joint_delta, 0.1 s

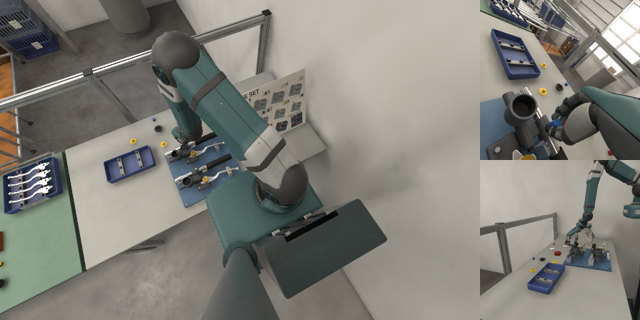R joints -25 53 121 -30 0, 492 217 109, -1 0 -100, 91 42 -1, 11, tips 15 34 125, 24 60 125, 6 60 125. Torso joints 857. Base. Head -25 68. Camera -9 149 934, 34 -16 -93, -42 -91 0

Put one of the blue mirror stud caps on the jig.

R500507497496500489t500506498i499497499m500497499 B500500500
